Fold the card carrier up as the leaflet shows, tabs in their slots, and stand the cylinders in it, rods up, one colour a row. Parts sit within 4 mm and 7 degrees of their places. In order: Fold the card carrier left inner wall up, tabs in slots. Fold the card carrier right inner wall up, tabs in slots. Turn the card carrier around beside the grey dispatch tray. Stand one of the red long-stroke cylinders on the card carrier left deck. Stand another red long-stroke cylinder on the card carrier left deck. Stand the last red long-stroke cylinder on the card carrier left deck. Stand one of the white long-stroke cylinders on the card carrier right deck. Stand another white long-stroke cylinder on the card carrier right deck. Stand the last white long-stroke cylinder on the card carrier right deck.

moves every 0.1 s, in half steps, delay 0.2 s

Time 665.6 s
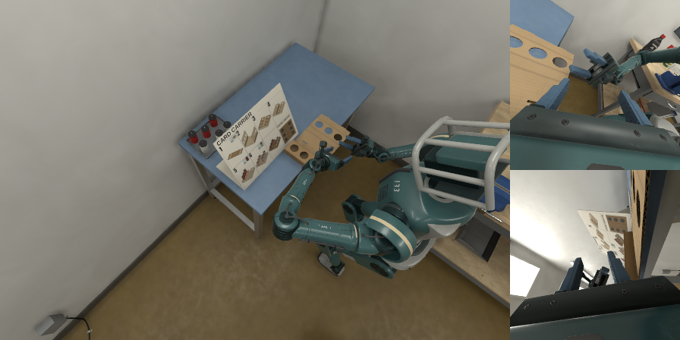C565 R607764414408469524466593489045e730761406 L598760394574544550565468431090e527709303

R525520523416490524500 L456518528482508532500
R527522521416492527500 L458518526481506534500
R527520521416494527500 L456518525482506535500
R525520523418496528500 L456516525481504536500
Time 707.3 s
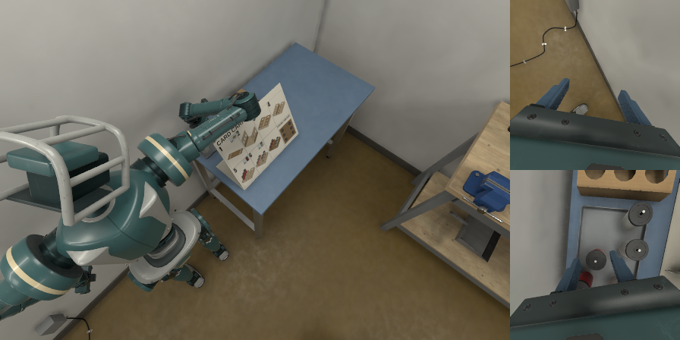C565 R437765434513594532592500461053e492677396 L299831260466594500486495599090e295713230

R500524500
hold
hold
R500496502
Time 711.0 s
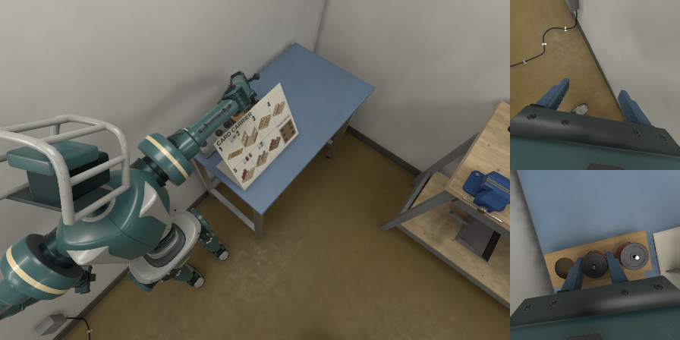C565 R494771483524594525572500431040e484680405 L298830260466594500486495599090e295713230

hold
R500494500
R500462500
R495428497500500500506e534492468
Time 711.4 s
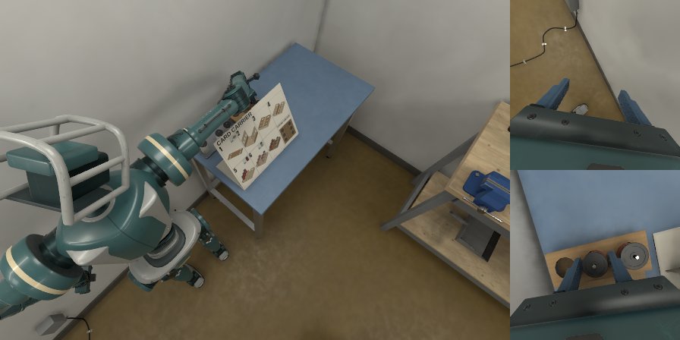C565 R494771483524594525572500431048e484680405 L298831260466594500486495599090e295713230

R478418484500492498500e544494456
R458428466497482495500e543496454
R433446447497476495500e539494455
R414464433497474495500e534496458
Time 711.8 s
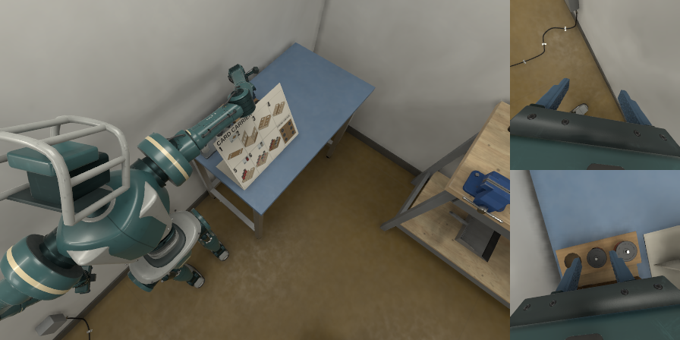C565 R491757481524594526575499434054e492679396 L299831260466594500486495599090e295713230

R402478425497474497500
R399490421497474497500
R401500419498474498500
R399506419496474501500
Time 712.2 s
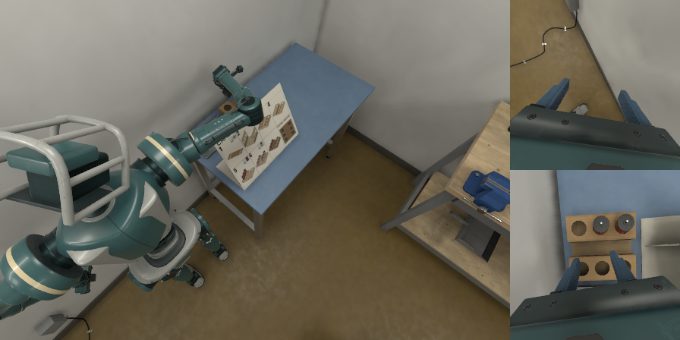C565 R472749467522593529586495449054e498677389 L299831260466594500486495599090e295713230

R399510419496474501500e499502504
R399514419497474503500e496508509
R401518419499474504500
R400522417499472504500
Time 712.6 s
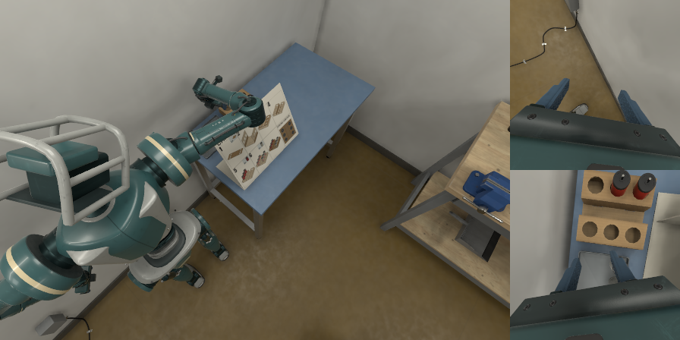C565 R454750452518593531593494464054e498677388 L299831260466594500486495599090e295713230

R403526419499472504500
R408530426499474506500
R430532441499476506500
R458528464499482504500
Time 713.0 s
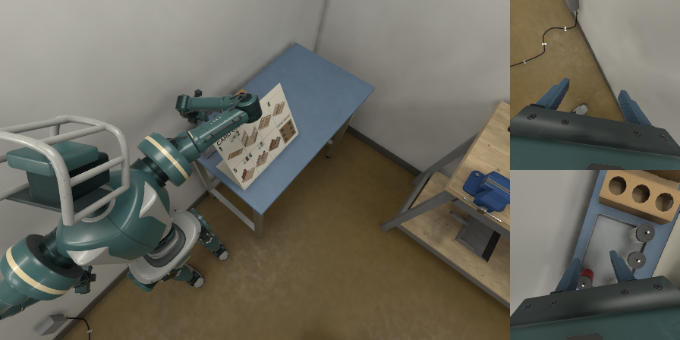C565 R429755434507594534599497486054e492678397 L298831260466594500486495599090e295713230

R482516483
R493506495500498502500
hold
hold
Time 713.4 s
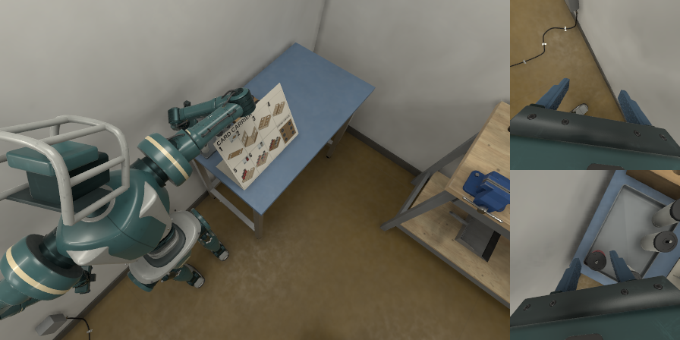C565 R421760427502594535600499496054e489678400 L298831260466594500486495599090e295713230

hold
hold
R502498502
hold
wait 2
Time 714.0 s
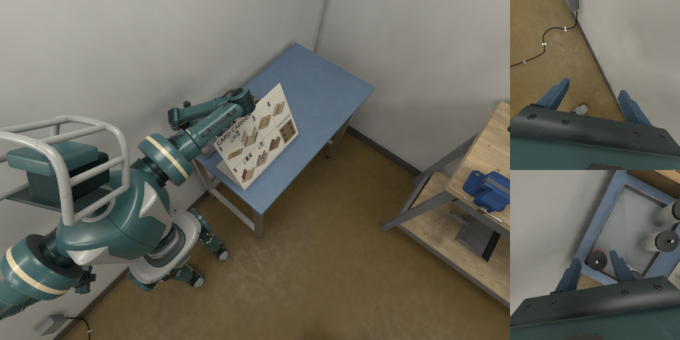C565 R421760427501594535600500496054e489678400 L298831260466594500486495599090e295713230

R500526498
R499550496
R502554498
R500542500500500500481
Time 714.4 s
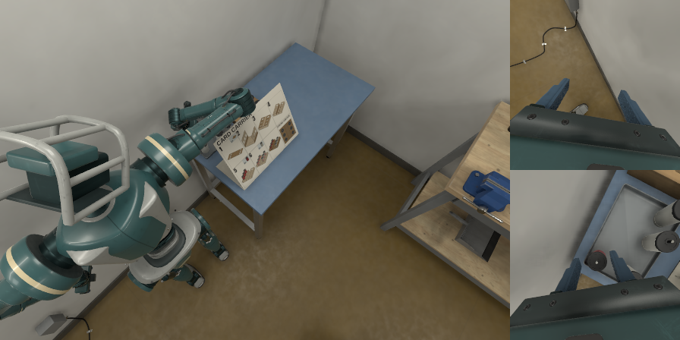C565 R421764427501594535600500496054e487679402 L299831259466594500486495599090e295713230

R500524498
hold
R500500500
hold
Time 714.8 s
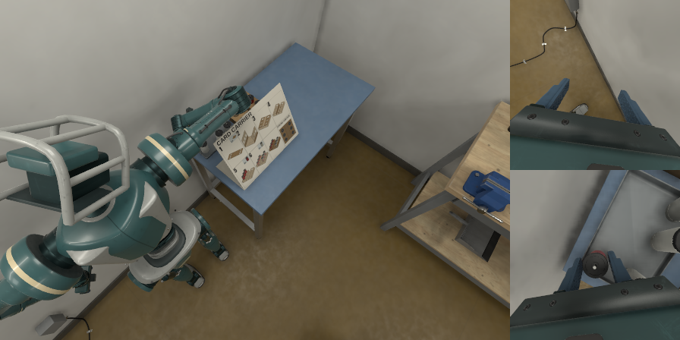C565 R421771427501594535600500496040e484680404 L298831260466594500486495599090e295713230

hold
R500496502500500500493
R506478509507498505500
R517454521516498509500
R538434543526496515504e570480426
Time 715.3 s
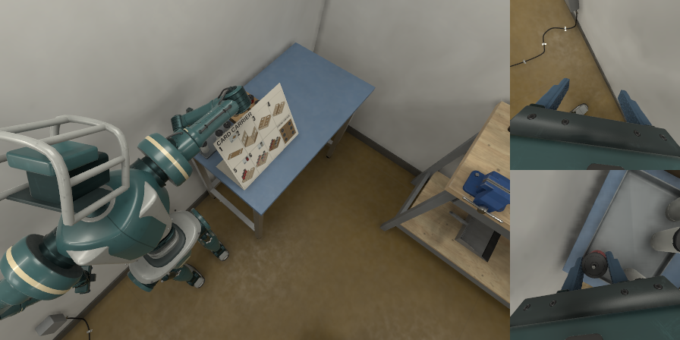C565 R421771427501594535600500497039e484680404 L298831260466594500486495599090e295713230

R557424564530496518500e581476399
R572428579530496518500e571478393
R577438584526498515500
R581450589519500512500
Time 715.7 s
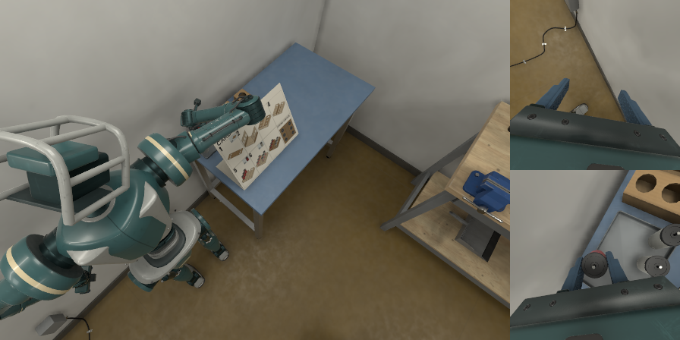C565 R431756437490585552599511500039e497676389 L299830260466594500486495599090e295713230

R582462589512500508500
R585470592507502503500
R583478593500504500500
R581490589493506497500
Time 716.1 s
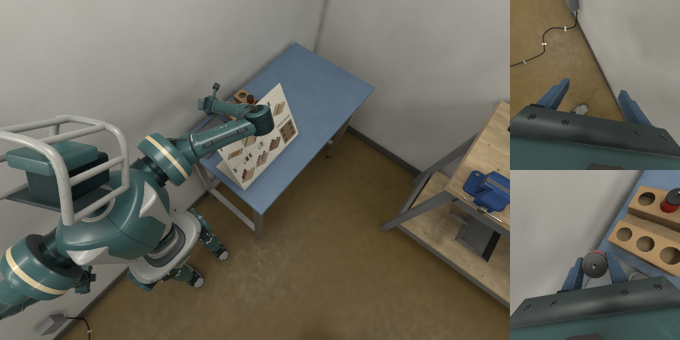C565 R452746459484576562598518503039e504668375 L299831260466594500486495599090e295713230

R579498589489508494500
R574510588483508489500
R574522588479510486500e465538567
R564540580474510485500e456554573
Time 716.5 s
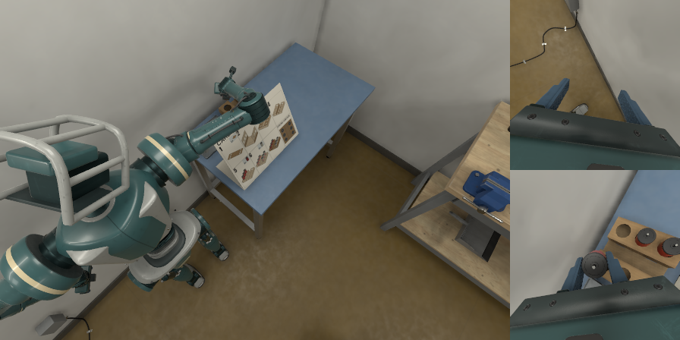C565 R469745478490582556599515496039e499664385 L298831260466594500486495599090e295713230

R554552568470512486500
R539554549474510485500
R520550526481506488500
R508536510488504492500
